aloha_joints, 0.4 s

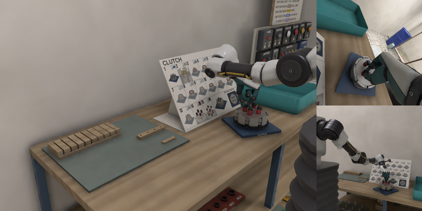R joints 49 5 35 -27 -107 124, 520 -381 97, 0 0 -100, -66 -75 1, 0, tips 17 35 124, 16 56 125, 7 44 63, -10 43 56, -22 42 51. Torso joints 438. Base. Camera -14 593 512, 68 -63 -37, -68 -73 -1
[0.863, 0.092, 0.616, -0.471, -1.867, 2.164, 0.00, 0.017, 0.035, 0.124, 0.016, 0.056, 0.125, 0.007, 0.044, 0.063, -0.010, 0.043, 0.056, -0.022, 0.042, 0.051, 0.438, 0.000, 0.000, 0.000]

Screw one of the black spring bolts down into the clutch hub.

[0.860, 0.091, 0.619, -0.469, -1.867, 2.165, 0.06, 0.017, 0.031, 0.124, 0.016, 0.060, 0.125, 0.007, 0.044, 0.064, -0.011, 0.044, 0.056, -0.022, 0.042, 0.051, 0.439, 0.000, 0.000, 0.000]
